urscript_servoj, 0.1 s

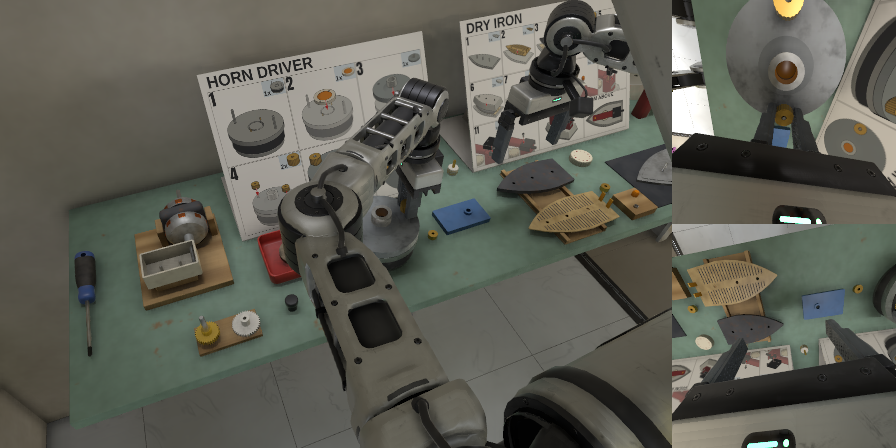R joints 92 48 -86 90 -89 96 -138, 490 -256 157, 0 0 -100, 0 100 0, 110. L joints 85 -1 -90 57 86 -88 -39, 515 -39 81, 0 0 -100, 99 -13 0, 22. Torso joints 374. Base. Camera 37 322 677, 61 -28 -74, -43 -90 -1
servoj([1.6050, 0.8441, -1.4944, 1.5708, -1.5496, 1.6719, -2.4122]) # right
rq_move(0) # right
servoj([1.4861, -0.0241, -1.5628, 0.9893, 1.4961, -1.5310, -0.6846]) # left
rq_move(203) # left
set_torso([0.374])
set_base([0.000, 0.000, 0.0000])

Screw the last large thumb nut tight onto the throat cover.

servoj([1.5956, 0.8457, -1.4985, 1.5731, -1.5554, 1.6607, -2.4124]) # right
servoj([1.4783, -0.0311, -1.5682, 0.9768, 1.4929, -1.5235, -1.2177]) # left
rq_move(227) # left
set_torso([0.379])
set_base([0.000, 0.000, -0.0001])
